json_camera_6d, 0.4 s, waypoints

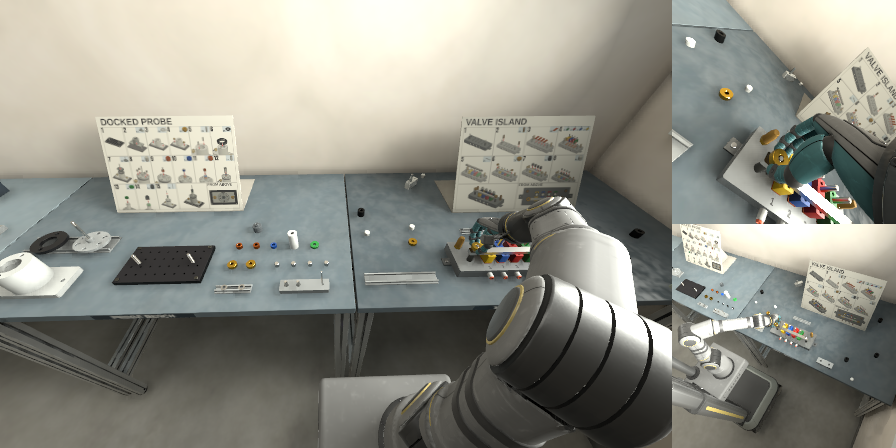R 354 56 616, -1 72 69, 5 -69 72, 18, tips 13 24 104, 18 54 105, 3 55 105. Base. Camera 552, 0 -72 -69
{"arm": {"position": [0.354, 0.056, 0.616], "rotation": [-0.998, -0.042, 0.035, 0.055, -0.688, 0.723], "gripper": 0.018, "thumb": [0.013, 0.024, 0.104], "index": [0.018, 0.054, 0.105], "middle": [0.003, 0.055, 0.105]}, "base": [0.000, 0.000, 0.000]}

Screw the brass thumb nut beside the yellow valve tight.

{"arm": {"position": [0.356, 0.055, 0.617], "rotation": [-0.660, -0.525, 0.537, 0.751, -0.456, 0.478], "gripper": 0.004, "thumb": [0.014, 0.033, 0.101], "index": [0.018, 0.047, 0.103], "middle": [0.004, 0.053, 0.104]}, "base": [0.000, 0.000, 0.000]}
